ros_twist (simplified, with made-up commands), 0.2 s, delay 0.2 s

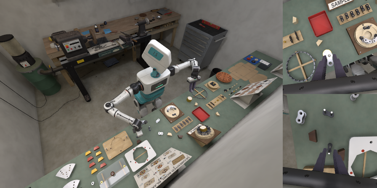R 390 -415 915, 0 0 -100, 99 -17 0, 25. L 330 327 1054, 26 -8 -96, -26 -97 1, 23. Base. Camera 757 -598 2095, -52 32 -79, 54 84 -1

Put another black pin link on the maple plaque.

right_twist: {linear: {x: 0.002, y: -0.001, z: -0.056}, angular: {x: 0.00, y: 0.00, z: -0.03}}
right_gripper: {position: 0.025}
left_twist: {linear: {x: 0.000, y: 0.000, z: 0.000}, angular: {x: 0.00, y: 0.00, z: 0.00}}
left_gripper: {position: 0.018}
cmd_vel: {linear: {x: 0.000, y: 0.000}, angular: {z: 0.00}}
